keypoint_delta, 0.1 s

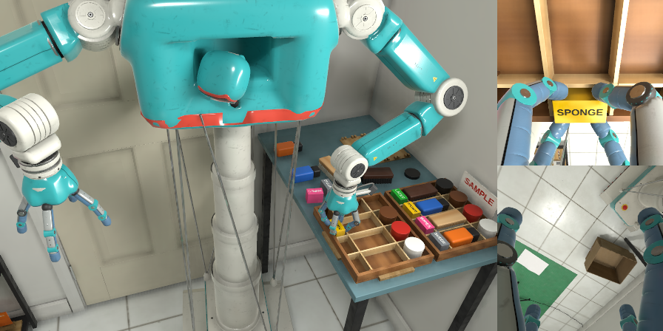R -331 536 528, 0 100 0, 99 0 13, 126, tips 0 -73 123, 72 0 123, 0 72 123, -72 0 123. L 242 822 804, -1 100 0, 88 0 -47, 36, tips 0 24 122, 24 0 122, 0 -25 122, -24 0 123. Base. Camera 864, 0 61 79, 100 0 0

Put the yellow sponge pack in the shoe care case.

R500500500t500500500i500500500m500500500r500500500 L500501500504500499496500503t500502500i502500500m500498500r498500500 B500500500
